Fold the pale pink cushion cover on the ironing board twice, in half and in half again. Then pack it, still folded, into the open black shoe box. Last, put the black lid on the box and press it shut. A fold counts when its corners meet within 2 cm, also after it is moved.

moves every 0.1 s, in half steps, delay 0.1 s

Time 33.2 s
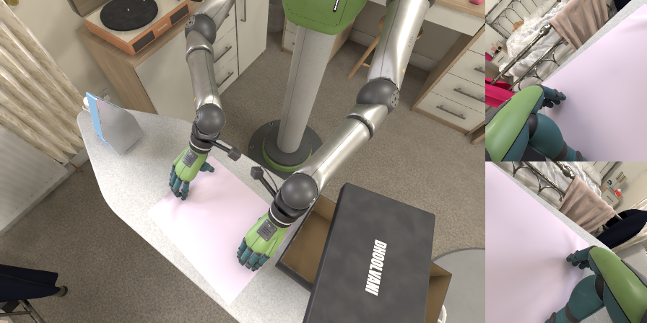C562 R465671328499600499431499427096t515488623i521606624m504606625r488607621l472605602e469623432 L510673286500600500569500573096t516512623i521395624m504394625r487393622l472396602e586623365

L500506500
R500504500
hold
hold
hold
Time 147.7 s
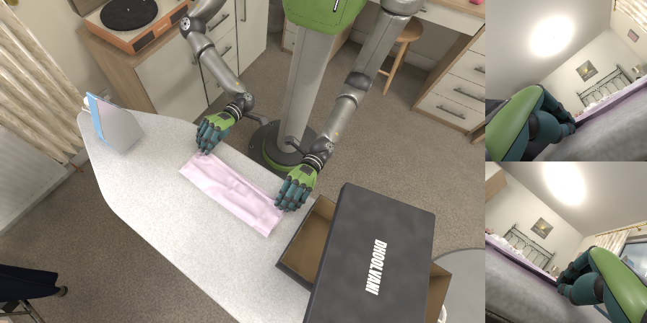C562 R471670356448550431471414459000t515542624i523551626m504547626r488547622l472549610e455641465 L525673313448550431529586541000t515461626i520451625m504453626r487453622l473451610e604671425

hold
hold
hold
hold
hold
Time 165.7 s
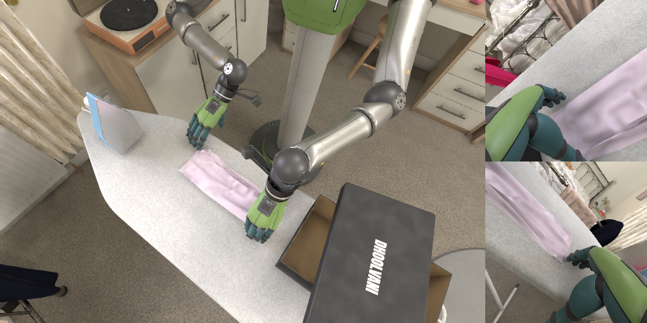C562 R472672371479598495441483421096t515488623i521606624m504606625r487607622l472604602e447630463 L514669303513598517558478579096t515512623i521394624m504393625r487393621l472395602e591625364

hold
R500502500
hold
hold
hold
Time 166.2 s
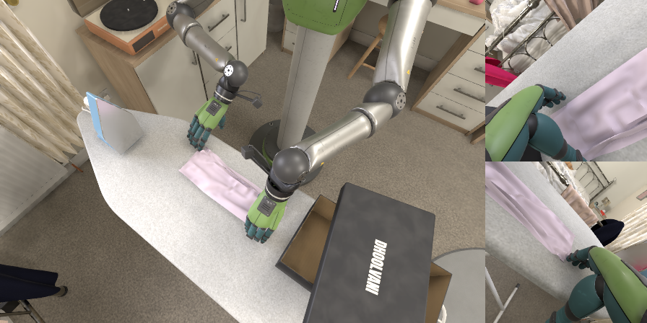C562 R473674371479598495441483421096t515488623i521606624m504606625r487607622l472604602e448630464 L514669303513598517558478579096t515512623i521394624m504393625r487393621l472395602e591625364

R500502500
hold
R500502500
R503502501
R507504505
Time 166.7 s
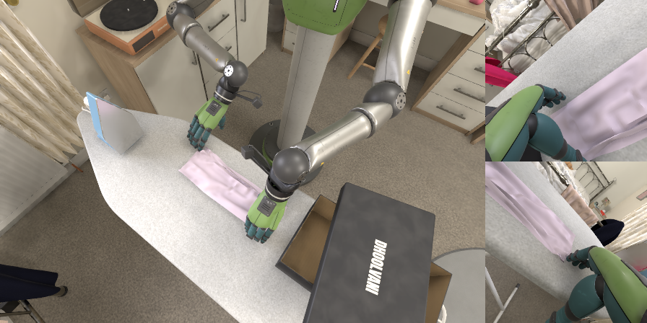C562 R473674371479598495441483421096t515488623i521606624m504606625r487607622l472604602e448630464 L514669303513598517558478579096t515512623i521394624m504393625r487393621l472395602e591625364

R512504509
R516504512
R515502510
R507502505i500498501
R503502501i500497501
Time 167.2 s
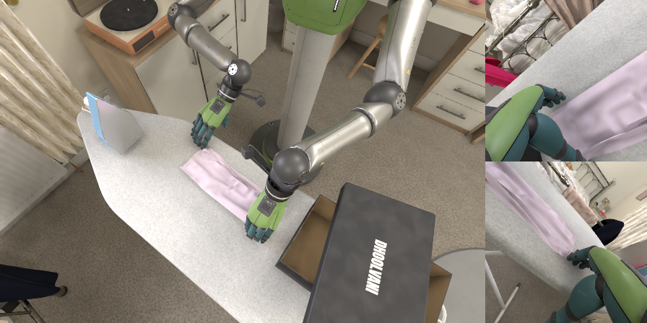C562 R475675373478597494441482421096t515488623i521608623m504607625r487607622l472604602e448631464 L514669303513598517558478579096t515512623i521394624m504393625r487393621l472395602e591625364

Rm501498501
Ri500497501
R500496500i500497501
R496478497503498494500
R490460490507498487500
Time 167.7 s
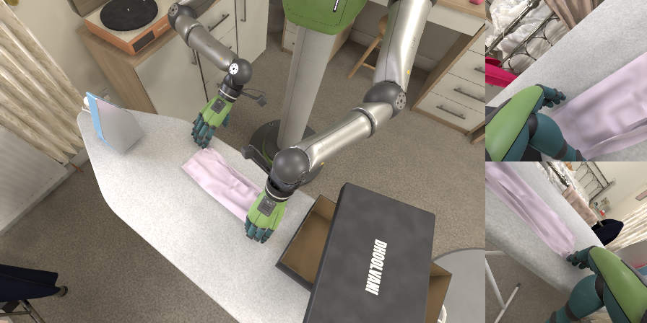C562 R476674373478597494441482421096t515488623i521605624m504606626r487607622l472604602e448632464 L514669303513598517558478579096t515512623i521394624m504393625r487393621l472395602e591625364

R484454475509500479500i500503499m499501500
R481458456514500475500
R480468438514498476500e507468451
R480476425515500481500
R478480421515500481500i500502499
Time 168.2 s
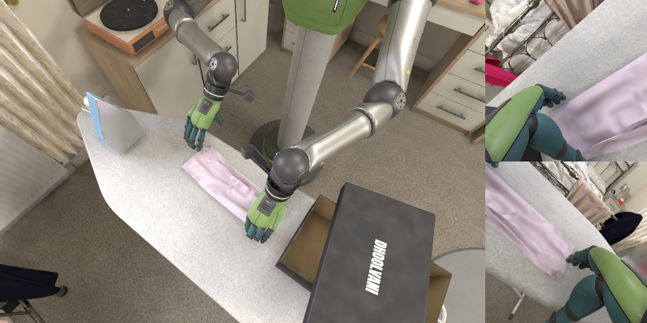C562 R472664365496600504441501419096t515488623i521604625m504606626r487607622l472604602e447625458 L514669303513598517558478579096t515512623i521394624m504393625r487393621l472395602e591625364

R479482423515500481500
R480486429512500484500
R481492435509500488500
R480506447
R484522461
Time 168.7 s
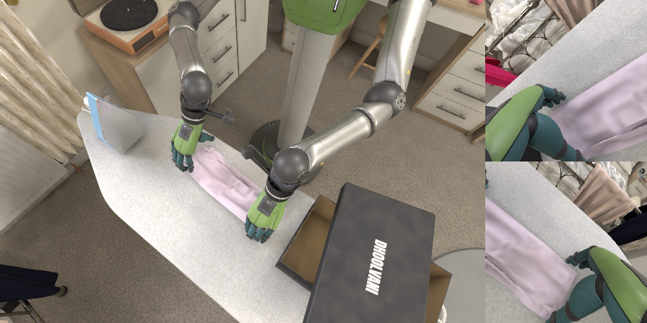C562 R467660345512598517443521421096t515488623i521602625m504606626r487607622l472604602e456618440 L514669303513598517558478579096t515512623i521394624m504393625r487393621l472395602e591625364

R490532481
R497532495
R500520500
hold
hold
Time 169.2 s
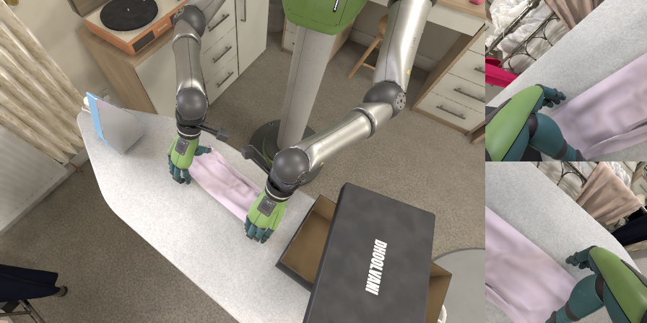C562 R465666340513598517443521421096t515488623i521602625m504606626r487607622l472604602e461619436 L514669303513598517558478579096t515512623i521394624m504393625r487393621l472395602e591625364

R505504509 L504506507
R511508517 L509512513
R513508520 L514510517
R513506520e489504513 L515504519
R515502519 L517502523m500501500
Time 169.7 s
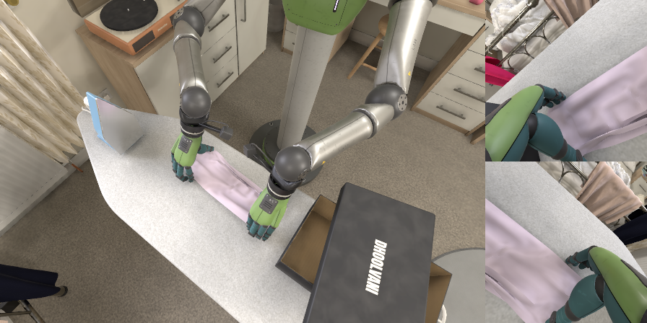C562 R467668343513598517442521421096t515488623i521602625m504606626r487607622l472604602e459620438 L516670306513598517558479579096t515512623i521394624m504393625r487393621l472395602e593628365

R515500519 L517502523
R516502521 L519502522m500502500
R513502520 L518502520
R508500511 L509502513
hold
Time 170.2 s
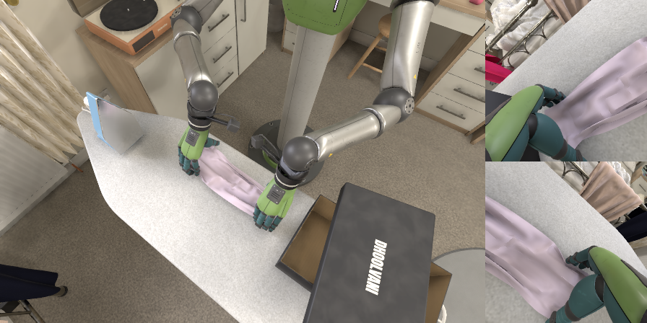C562 R471668348512598517442521421096t515488623i521602625m504607626r487607622l472604602e457622442 L520670312512598517558479579096t515512623i521394624m504393625r487393621l472395602e601632366

hold
R490498485 L488500486
R481494474m501499500 L480494475500500500500m500502501
R482480475496500502500 L480480476496500505500m500500501
R491468487490500507500 L489466488490500507500m500499500
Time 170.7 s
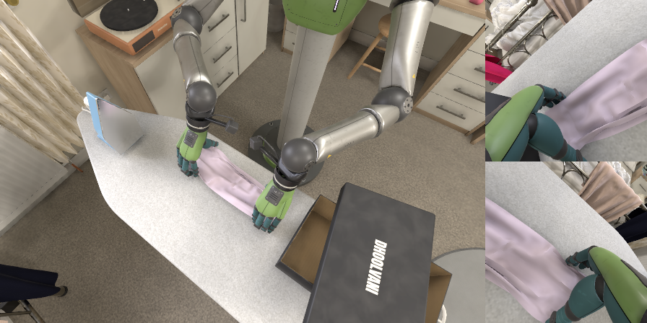C562 R469667346513598517442521421096t515488623i521602625m504607626r487607622l472604602e458621440 L518670309513598517558479579096t515512623i521394624m504395625r487393621l472395602e598630365

R496460493489500508500 L496458493489500508500e516492491
R496464497489500508500 L498464496490500507500
R497476499 L499478498494500506500
L500492500
hold
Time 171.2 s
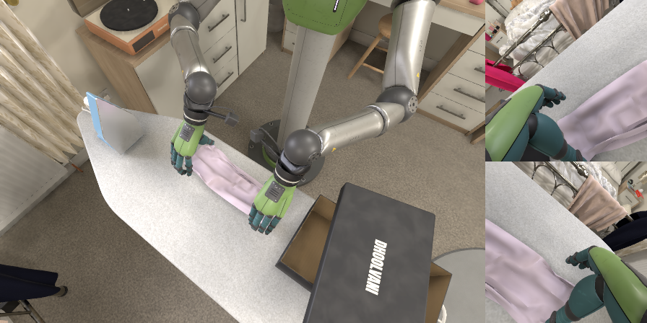C562 R468659343507599509442511420096t515488623i521602625m505606626r487607622l472604602e456619441 L516662307507599510559488580096t515512623i521394624m504394625r487393621l472395602e600629364

hold
R518500525492500507500 L518500525491500505500
R534500550484500513500e473520546 L538500550482500512500
R545498567477500517500e468524558 L552500567477500517500
R546502568475502518500 L551502570475500518500
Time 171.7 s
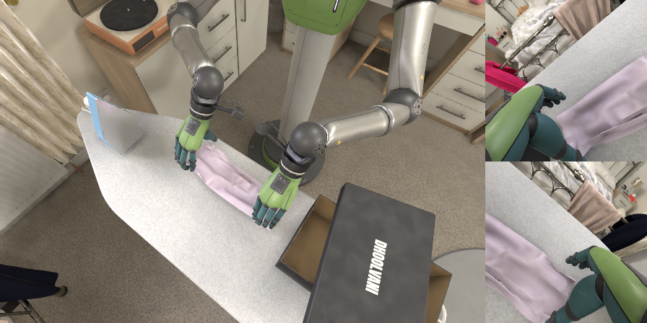C562 R470659347503600505441506419096t515488623i521602625m505606626r487607622l472604602e453621446 L519662310504600505559494580096t515512623i521394624m504394625r487393621l472395602e609634366

R541508564473502517500 L546508564475498520500
R534510554470502516500 L538510550475498525500
R521518539470502516500 L527518533476498527500
R514524526469502514500 L520524521477498528500
R510526519468502513500 L517526514477498528500
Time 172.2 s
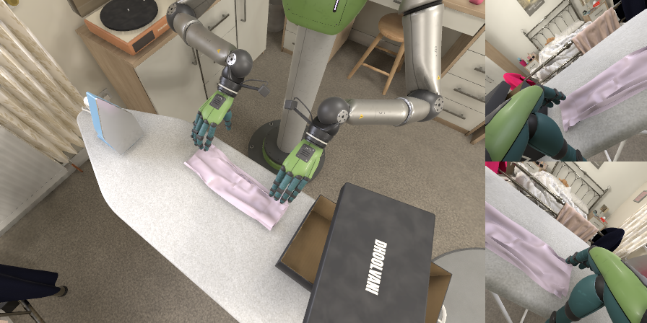C562 R480661363486596477442473424096t515488623i520602625m505606626r487607622l472604602e449630460 L530663326481596479556528578096t515512623i521394624m504394625r487393621l472395602e633646379

R508526519466502514500e504528537 L517526511478496528500
R507528517466502514500 L516526512477496528500
R507526517466504514500 L512526509477496528500e520542580
R506524515466504514500 L513526507477496528500
R503524510468502513500 L508526502478496526500
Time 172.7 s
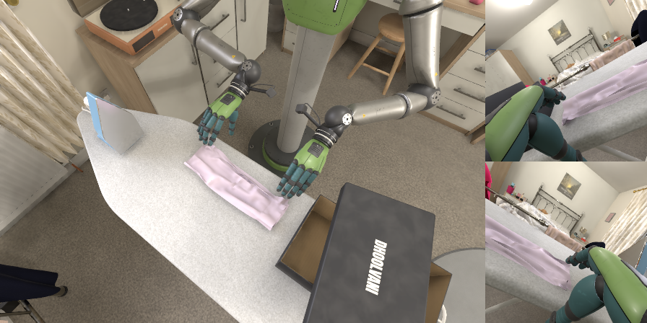C562 R482667367474582449445444438096t515488623i520602625m505606626r487607622l472604602e451638470 L534670329458581459542557570096t515512623i521394624m504394625r487393621l472395602e643656397

R495538498480502509500 L496542488485498515500
R488550486489500506500e515516499 L485556472
R479544473e509506488 L475544461
R476530468498500501500e508500485 L473524462
R484516479 L482510475
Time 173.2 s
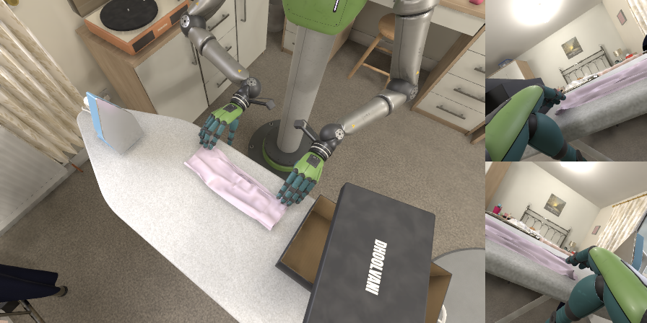C562 R480677364467570437449430449096t515488623i520602625m505606626r487607622l472604602e455644472 L531680324449571450534569564096t515512623i521394624m504394625r487393621l472395602e635665411

hold
hold
R500506500 L500506500
R500514500 L499514498
R500516500 L499516498
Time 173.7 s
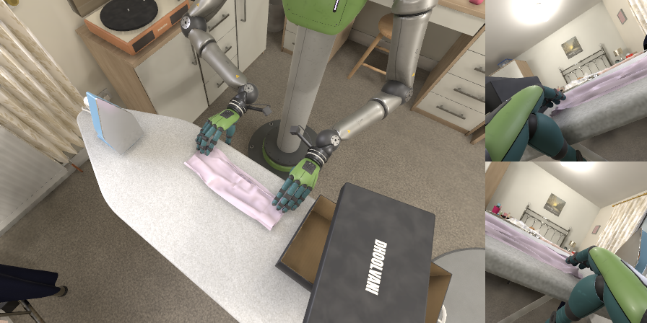C562 R478679362467570437449430449096t515488623i520602625m505606626r487607622l472604602e455644471 L529682321449571450534569564096t515513623i521394624m504394625r487393621l472395602e631666409

R500514500 L500514500
hold
hold
R500502500i501504499m499500500
Ri501505498
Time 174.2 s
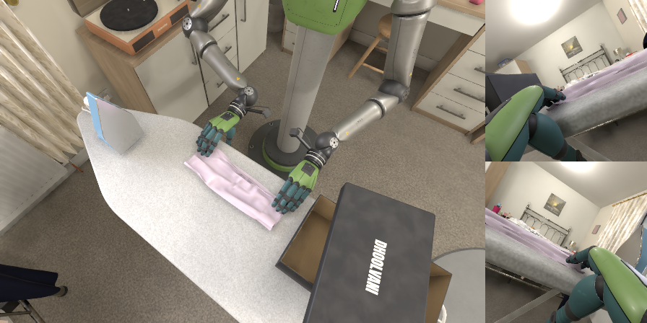C562 R478682362467570436449430449096t515488623i520602625m505606625r487607622l472604602e456645471 L529684321449571450534569564096t515513623i521394624m504393625r487393621l472395602e630666411

Ri501505498
Ri500502499
L500502500
R500502500
R500504500m500498500 L500504500
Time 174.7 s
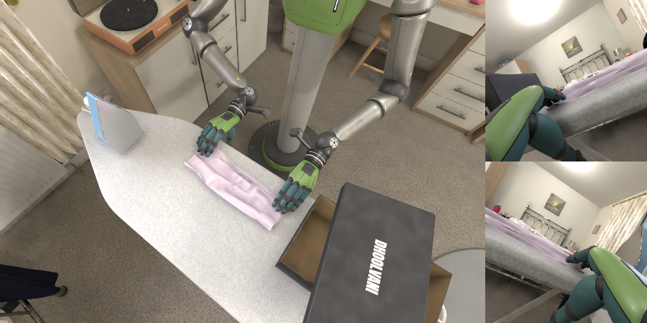C562 R478682362467570437449430449096t515488623i521603625m504607625r487607622l472604602e456645471 L529685321449571450534569564096t515513623i521394624m504393625r487393621l472395602e630666411

Ri500504499 L500504500
R500504500 L500504500
Lm500502501
hold
Ri500499500m500497501 Lm500503501r500501501
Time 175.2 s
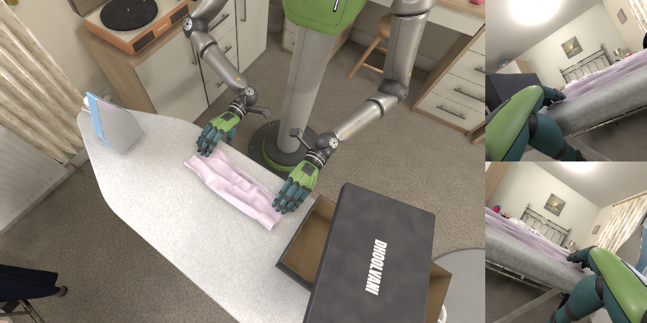C562 R478682362467570436450430449096t515488623i521607624m504608625r487608622l472604602e457645471 L529685321449570450534569563096t515513623i521394624m504392625r487392621l472395602e630667411

Rm500496501r500499500 Lm500504501
R501504502 L501504502
R503504505r500498500 L505504504
R505504509m500495501 L507504510m499505501r500502500
R507502510 L508502511
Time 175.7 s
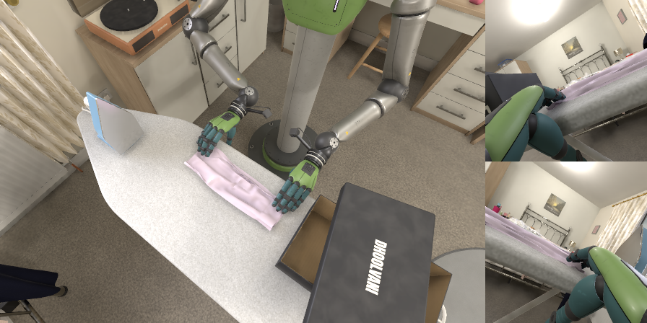C562 R478682362467570436450430449096t515488623i521606624m504608625r487608621l472604602e457645471 L529685322449570450534570563096t515512623i521394624m504391625r487392622l472395602e630667412

R507502508m499494501 L507502510
R505504504 Lm500506501
Rm499493501 L501504502
Lm500506500r500502501
Rr501498501 Lm500507500
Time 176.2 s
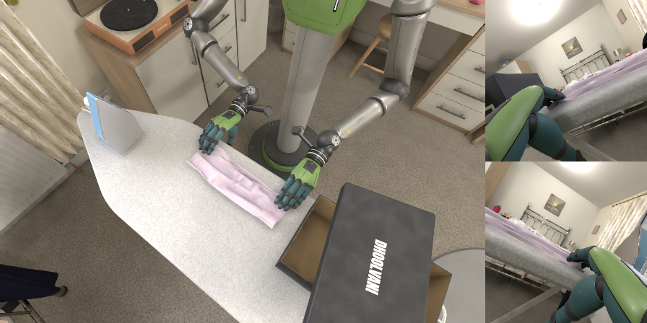C562 R479682363467570436450430449096t515488623i521606624m504608625r487608621l472604602e457646472 L530685323449570450534570563096t515512623i521394624m504392625r488393621l472395602e631667413

R503502505m500492501 L503504505
R508502511r500497501 L509504513
R513504516 L514504522m500506501
R515504519m499492501r500498501 L517504523
R515504519r500498501 L516504521m500507502
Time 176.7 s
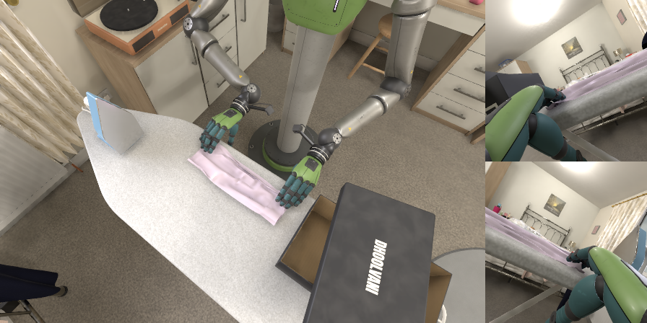C562 R480682365467570436450430449096t515488623i521606624m504607625r488607621l472604602e457646473 L532685325449570450534570563096t515512623i521394624m504393624r488393622l472395602e633667416

R515504519 L516502521
R515504519m500492502 L517502523
R515504519 L517504523r500502500
R510504515 L514504517m499507501
Rm500491501
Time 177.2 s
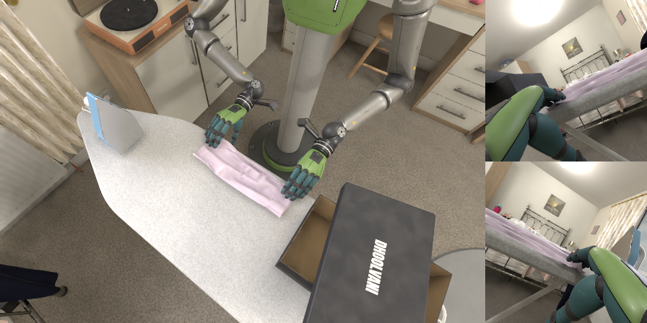C562 R484682370467570436450430449096t515488623i521606624m504607625r488607622l472604602e457648476 L536685331449570450534570563096t515512623i521394624m504393625r488394622l472395602e638667421

R502504504
L500504500
hold
Rr499498500
Lr500501500
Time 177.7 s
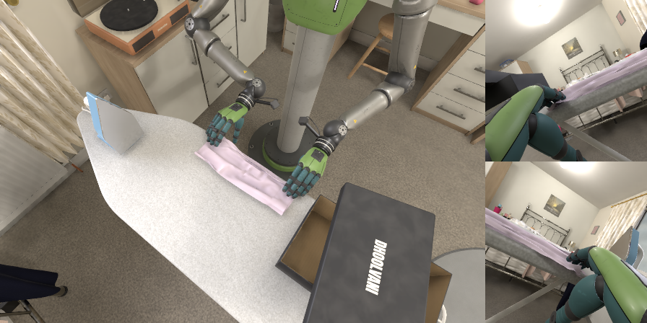C562 R485682371467570436450430450096t515488623i521606624m504607625r488607622l472604602e457648477 L537685333449570450534570563096t515512623i521394624m504393625r488394622l472395602e638667422

R501504502 Lr500500501
R506504506r500499500 L506504506
R508504511 L510504515
R510504515 L515504519r500501500
R510504515 L515504519r500500499
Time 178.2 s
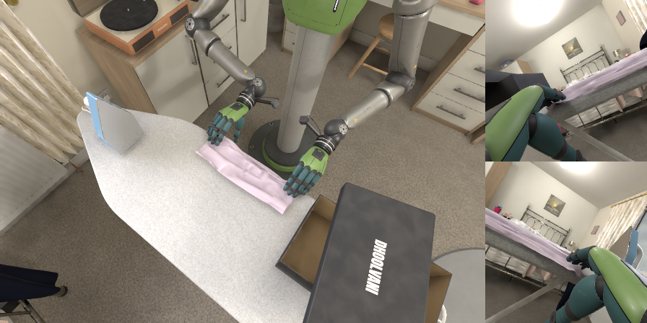C562 R485682372467570436450430449096t515488623i521606624m504606625r487606622l472604602e458648477 L538685333449570450534570563096t515512623i521394624m504393625r488393622l472395602e639667424

R511502517 L515504519
R511502517r500500501 L516502521
R508504511r500501500 L510502515m500508501
hold
hold
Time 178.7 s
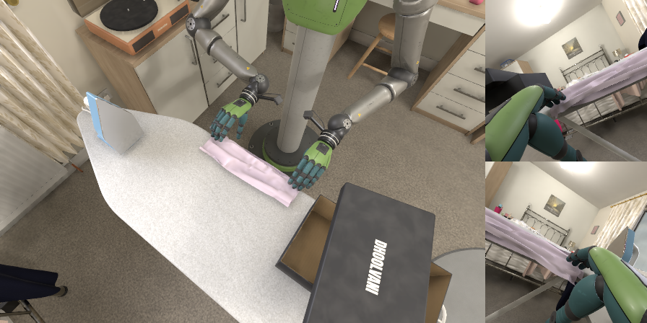C562 R488682376467570436450430449096t515488623i521606624m504606625r487606622l472604602e458649479 L542685339449570450534569563096t515512623i521394624m504393625r488393621l472395602e643667429

hold
hold
hold
hold
hold
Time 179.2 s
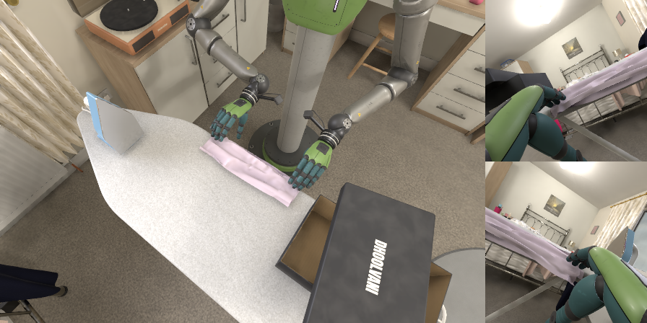C562 R488682376467570436450430449096t515488623i521606624m504606625r487607622l472604602e458649479 L542684339449570450534570563096t515512623i521394624m504394625r488393621l472395602e643667429

hold
L500504500500500500500
hold
R501498502 L501498502t500497501i500507501m500504501r500504500l500502501
R506482506e492492498 L506480511t500491501i500513501m500501500r500510500l501506503
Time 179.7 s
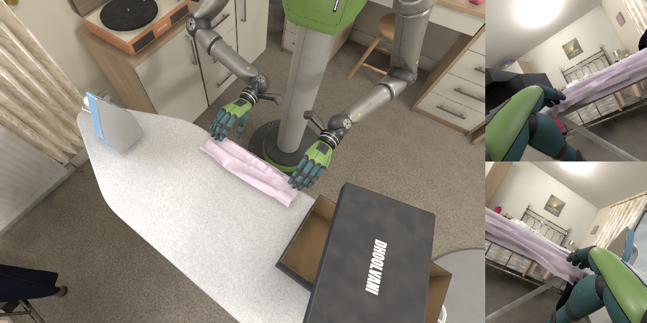C562 R488682376467570436450430449096t515488623i521606624m504606625r487607622l472604602e458649479 L542685339449570450534570563096t515512623i521394624m504394625r488393621l472395602e642667429

R509468513502500499500 L511464517500498500500t500489501i500514501r500513500l501508504
R518466525502502504500m500500501 L518466520492498502500t500489501i500512500m500498500r500513500l500506503
R523476535504502507500m500506499 L523480522481498503500t500488500i500505500r500512500l500505503
R529486541504500512500m500507499 L528490519472498506500t500490500i500504500m500499500r500506500l500506503
R527494542504500516500e507508505 L529500516467496506500t500499500i500501500m500502500r500498500l500504502
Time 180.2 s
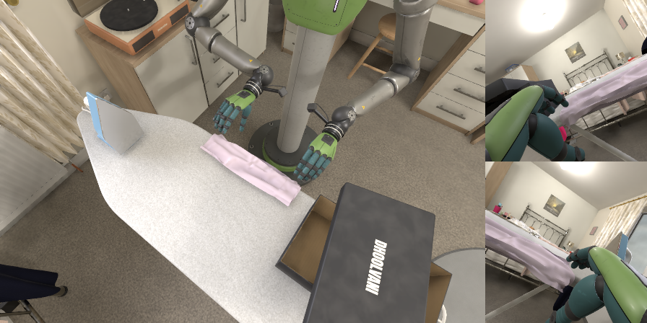C562 R492676381465570438451430448096t515488623i521606624m504601626r487607622l472604602e457649480 L545678343449566445532574559080t515498625i521412625m504394626r488410621l472404606e644667436

R527498542505502518500e508508502 L529508516466496505500t500496500i500506500m500505500r500498500l500503501
R523498533505502513500 L527508517470496503500t500498500i500502500r500503500l500503501e375498601
R515498519504500507500 L517506511480498502500m500509500l500505501
Lm500511500
Lt500499500m500511500
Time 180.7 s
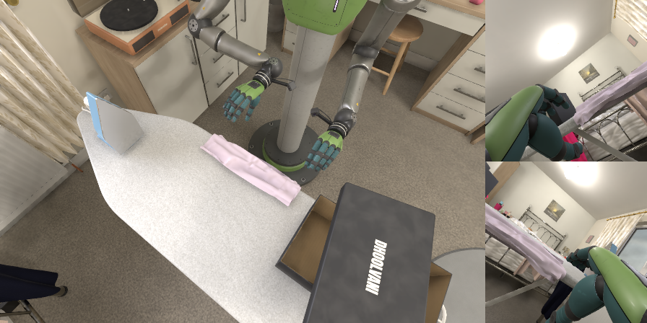C562 R498674391456568441459427446096t515488623i521606624m504606625r487607622l472604602e459651482 L552678346448547429528588538069t515492625i521416625m504400626r488414621l473413610e618669465

Lm500511500
Lt500495500i500503500m500499500
Lt500499500i500501500m500501500l499494498
R499502498498500501500t500501501i500496502m500499500r500498500l500499501 Lm500501500l499496498
R493506490492500507500t500507502i500490502m500493500r500493500l500495503 L490500494498500501500t500502500i500499500m500505500
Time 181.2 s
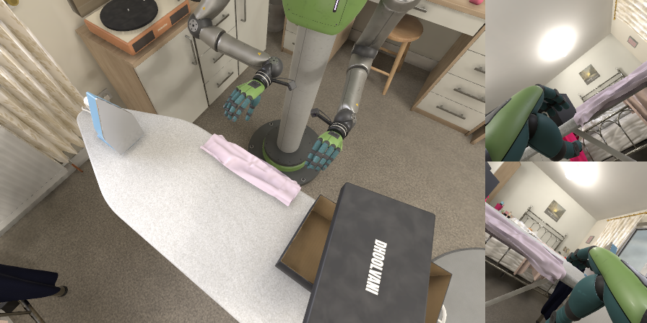C562 R498674391456568441459427446096t515488623i521606624m504606625r487607622l472604602e459651482 L551678346447547429527588538060t515489625i521417625m504410626r488415621l474417611e618669465

R484512479483500511500t500512501i500491501m500488500r500488500l500492504 L482502487496500505500i500499500e479504486
R477514474479500516500t500512501m500488500r500488500l500492504 L474506482494500506500e473506480
R476514472477500517500t500503500i500497500m500495500r500495500l500498501 L473506480492500507500e472506477
R476514472477500517500t500503500i500496500m500497500r500497500l500499501 L472504478492500507500e475506475
R476514472477500517500i500497500m500499500l501497501 L474502478493500504500e482506471
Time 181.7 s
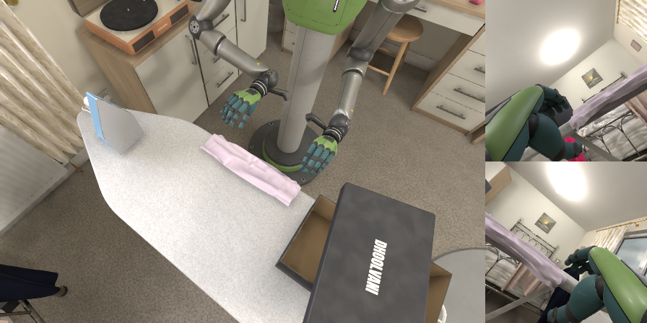C562 R494676386450556433467417455079t515500625i521596625m504594625r487594622l472596606e460651480 L547678343446542427525591535060t515490625i521416625m504415626r488415621l474416611e612670461

R474510469482500512500t500499500i500500499r500499500l501500500 L476500477495500503500e490506469
R472506465489500508500t500499500i500501500l500499501 L478498476e499506469
R474502464t500505500i500497500m500498500 L481498478e503506471
R474498464t500502500i500498501m500499500 L485496481e502504474
R476498468t500502500i500496500m500499500 L486498483e499504478
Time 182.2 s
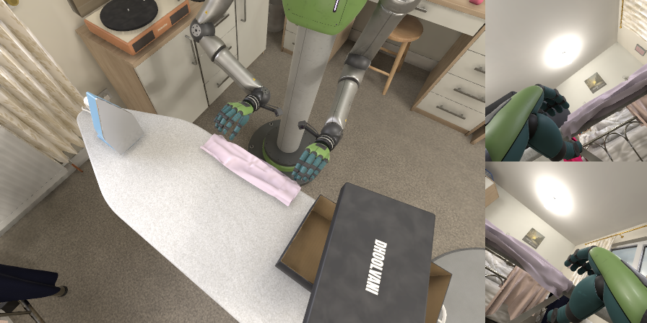C562 R486678376445538426477408469077t515501625i521593625m504592625r487593622l472594607e462651475 L540678336445537425522593530060t515490625i521416625m504415626r488415621l474416611e610671453

R479498473500500500500t500499500i500501500 L486496483e499502478
R483498477 L490498485e501502481
R485498481 L491498487e500502484
R492498489
L498500496
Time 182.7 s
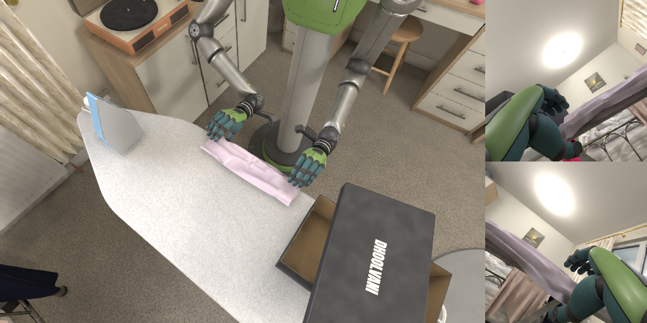C562 R480678369445538426477408469074t515502625i521592626m504592625r487593622l472594608e461649472 L537678332445537425522593530060t515490625i521416625m504415626r488415621l474416611e610672447

hold
R500500500 L500500500
hold
R500494500 L501494502
R501486502 L500488500
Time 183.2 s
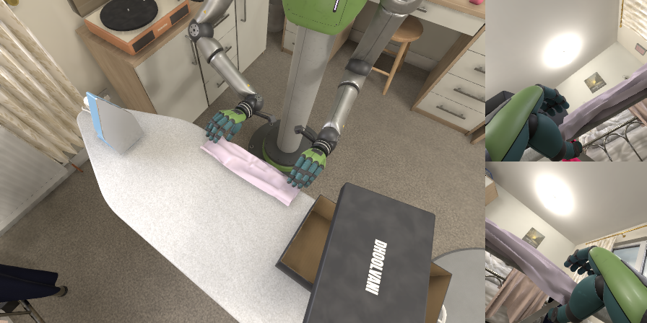C562 R480678368445538426477408469074t515502625i521592626m504592625r487593622l472594608e461649471 L537677332445537425522593530060t515490625i521416625m504415626r488415621l474416611e609672446

R507480508 L501484502e516500496
R510480515 L502482504e519500497
R511478517 L503482505e518500499
R511476517 L503480505e516500500
R509470513 L503482505e515500499
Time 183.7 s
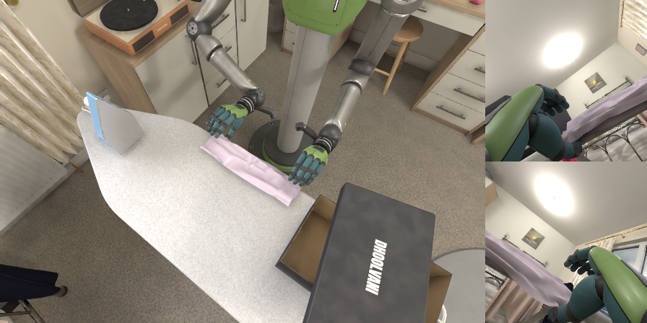C562 R482673371445538426477408469074t515502625i521592626m504591625r487593622l472594608e459648473 L537673332445537425522593530060t515490625i521416625m504415626r488415621l474416611e613672446

R507468510 L502484504
R503478505 L501490502
R501492502 L500494500
hold
hold
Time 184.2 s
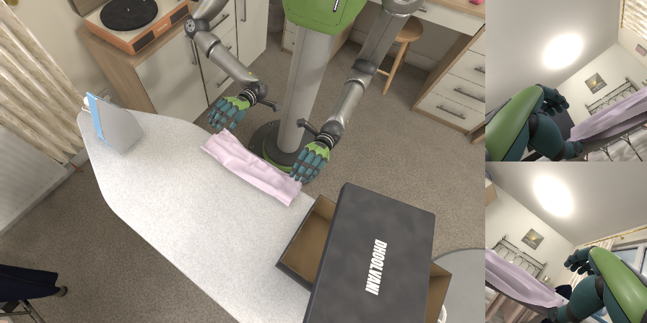C562 R484667373445539426477408469074t515502625i521592626m504591625r487593622l472594608e458647474 L538670333445537425522593530060t515490625i521416625m504415626r488415621l474416611e615672446

Rt500499500i500499500m500498500r500498500l500495502 L500498500
R500502500t500502500i500496500m500495500r500495500l500490502 L499496498
R501502502l500492501 L499494498
R501504502i500496500m500495500r500495500 L500492500
R501504502t500502500i500495500m500495500r500495500l500497500
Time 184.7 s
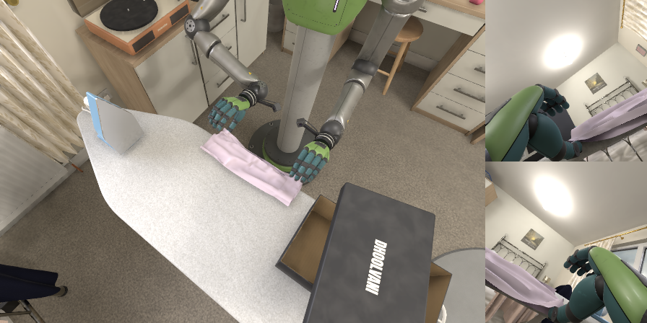C562 R484667373445538426477408469070t515503625i521589625m504588625r487589622l472585610e458647474 L537669333445537425522593530060t515490625i521416625m504415626r488415621l474416611e615672446

R503504501t500502500m500495500r500495500l500495500
Rt500502500i500495500m500495500r500495500l500495500
R501504502t500503500i500495500m500495500r500495500l500496500
Ri500495500m500495500r500495500l500495500
R501504502t500503500i500495500m500495500r500495500l500495500
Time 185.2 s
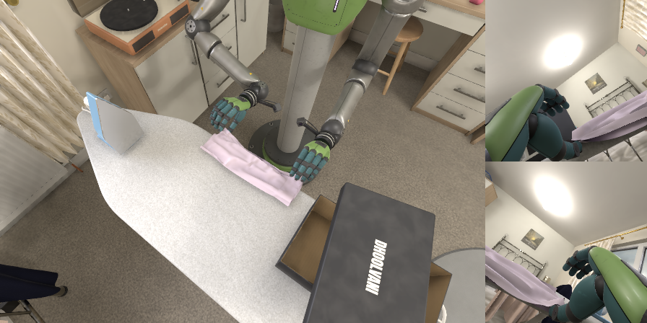C562 R484668373445538426477408469060t515506625i521582625m504580625r488581622l472579609e458648474 L538668333445537425522593530060t515490625i521416625m504415626r488415621l474416611e616672446

Rt500503500i500495500m500495500r500495500l500495500
R501504502t500503500i500495500m500495500r500495500l500495500
R501504502t500504500i500495500m500495500r500495500l500495500
R501504502t500504500i500495500m500495500r500495500l500495500
R501504502t500505500i500495500m500495500r500495500l500495500
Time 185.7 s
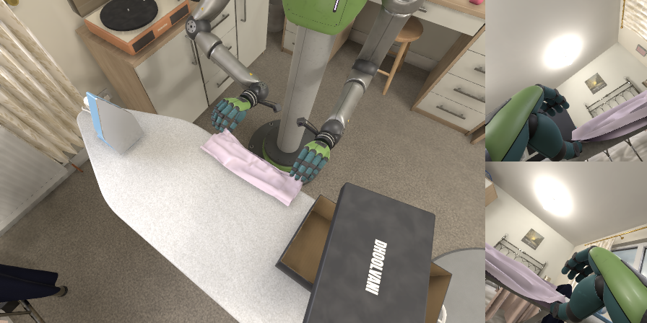C562 R484669374445538426477408469047t515511625i521574626m504572625r488574622l472571609e458648475 L538668333445537425522593530060t515490625i521416625m504415626r488415621l474416611e616672446

R502506504t500506500i500494500m500495500r500495500l501495500
R502506504t500506500i500494500m500495500r500495500l501494500
R501506502t500507500i500494500m500495500r500495500l500495500
R501506502t500507500i500494500m500495500r500495500l500495500
R503506501t500507500i500494500m500494500r500495500l500495500
